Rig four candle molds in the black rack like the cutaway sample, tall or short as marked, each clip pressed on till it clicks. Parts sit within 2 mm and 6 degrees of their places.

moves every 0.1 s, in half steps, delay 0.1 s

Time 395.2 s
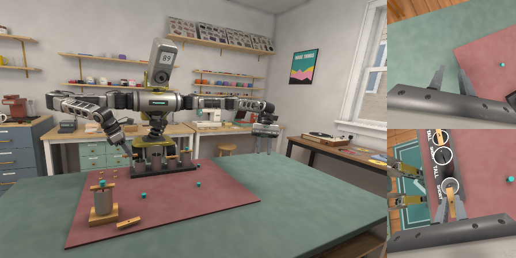C513 R434577444546587520539500408015e342521459 L582563432489587451402500522033e563517526

R546504520
R532508512
R513510505
R502510501
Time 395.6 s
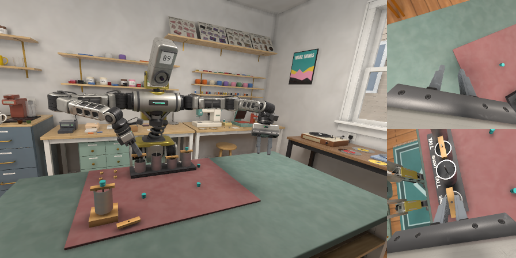C513 R443578448546587520539500408015e348522454 L583563432489587451402500522033e563517526

R500512500
R500512500
R500514500
R498514499
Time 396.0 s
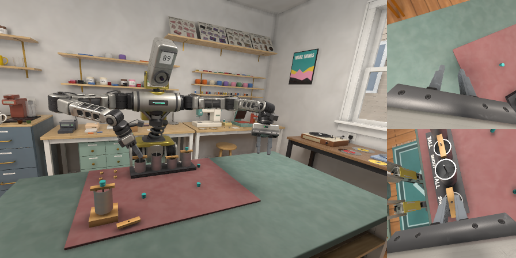C513 R443581448546587520539500408015e348522454 L583563432489587451402500522033e563517526

R500514500
R501512498
R500510500
R500506500
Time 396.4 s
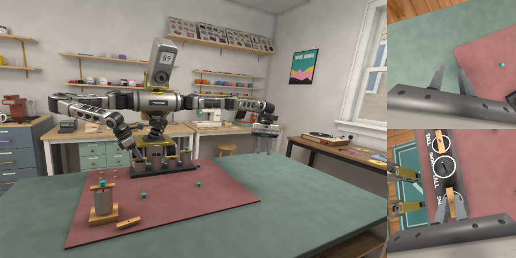C513 R443584448546587520539500408015e349524454 L583563432489587451402500522033e563517526

hold
hold
hold
R500500500500500500514
R500500500500500500508
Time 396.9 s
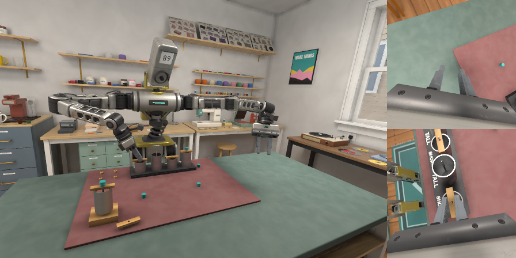C513 R443585448546587520539500408015e349524454 L583563432489587451402500522033e563517526

hold
hold
hold
hold
R500488500
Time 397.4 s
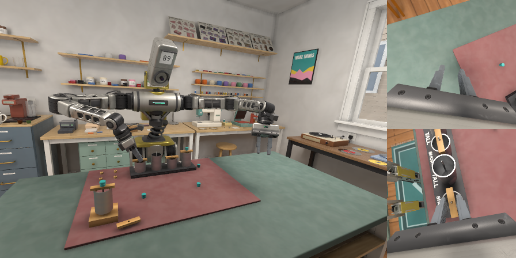C513 R443585448546587520539500408023e349524454 L583563432489587451402500522033e563517526

R500466500
R496434499500502500504
R491402494501502498500e484464512
R475390483502504494505
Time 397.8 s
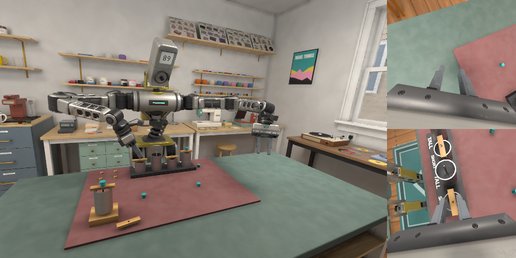C513 R443575448546587519538500408027e347519455 L583563432489587451402499522033e563517526

R453398467504506491500
R428422450505510487512
R411452437506512483500
R404478433507514481510
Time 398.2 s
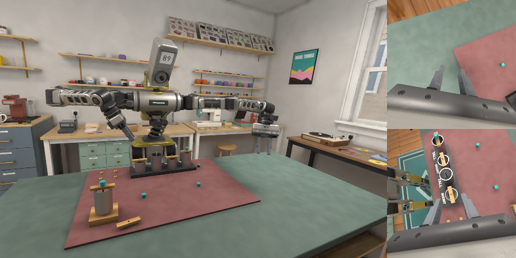C513 R434556442553583519534500406045e340517462 L583563432489587451402499522033e563517526

R406492434507514481500
R422498444504510485504
R444500461503508488500
R467500477
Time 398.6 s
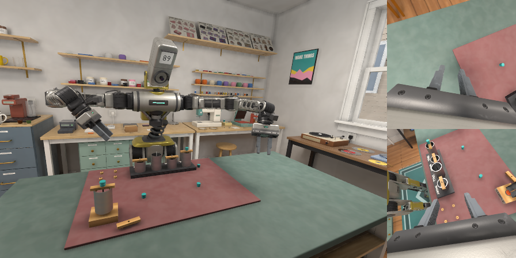C513 R414553428565574517525500403059e331520472 L582563432489587451402500522033e563517526

R483500487501502498500
R493500494
R499500498500502500500
R500500500500502500504
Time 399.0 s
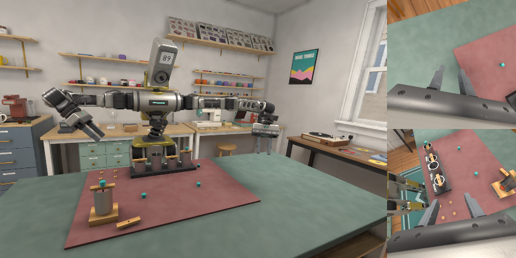C513 R409553425567572516523500403059e330520474 L583563432489587451402500522033e563517526

R500500500500500500500
R500500500500500500497
hold
hold
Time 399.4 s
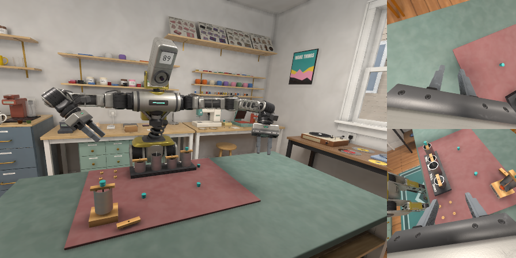C513 R409553425568572516523500403060e330520474 L583563432489587451402500522033e563517526

hold
B500500497
B500500489
B500500478
R498502499 B500500466
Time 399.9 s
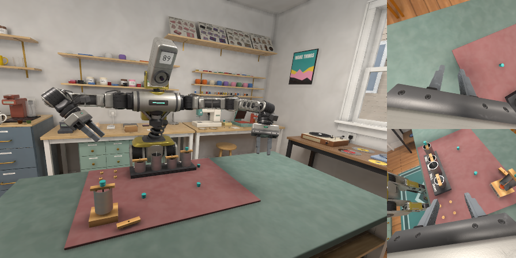C513 R408553425568572515521500402060e329520475 L581563430488587452403499523033e562517524

L499500498 B500500456
R498500501 L497500497 B500500446
R498500501 B500500437
B500500430
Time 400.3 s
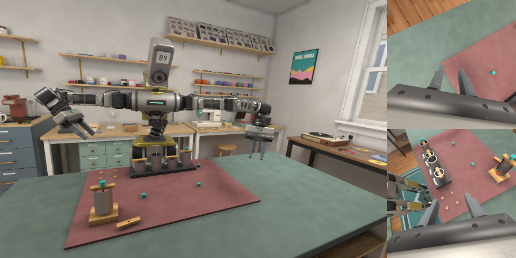C513 R393553430569572506509500400060e320521490 L565563413482587453406499535033e558517509

R498500499 B500500426
B500500423
L500498500 B500500421
L498498499 B500500420
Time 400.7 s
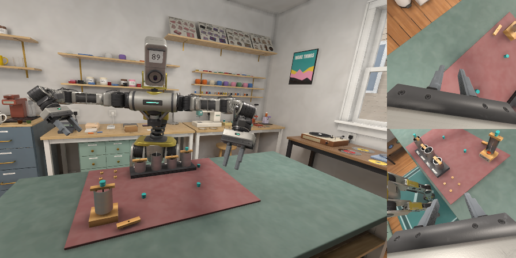C513 R368553443569572491487500401060e311521517 L533563389472587458416499554033e547517484

B500500422
B500500427
B500500433
B500500440
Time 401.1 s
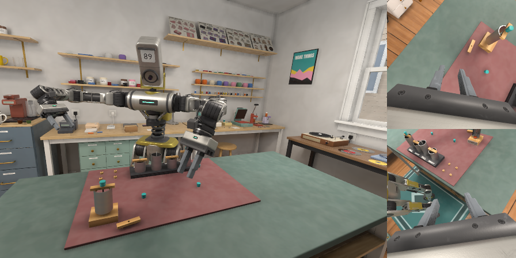C513 R346553462565572475465500406060e307521547 L494563372464587466431499572033e530517461

L502500501 B500500448
B500500458
R502500499 L504500499 B500500468
B500500480
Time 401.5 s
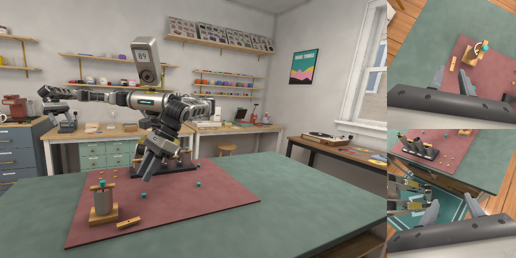C513 R334553477560572465450500413060e309521568 L466563365459587472443500582033e515517448

hold
R501500498 L504502501
hold
hold
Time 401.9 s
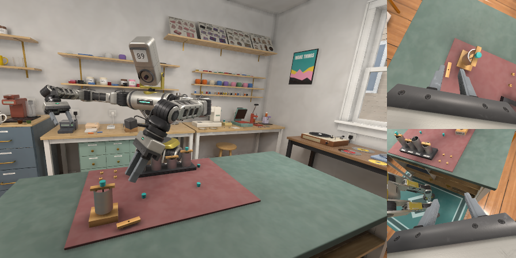C513 R332553481559572463448500415060e310521572 L460563364458587473446500584033e512517445

R500500500
hold
hold
L500516500
L498538499
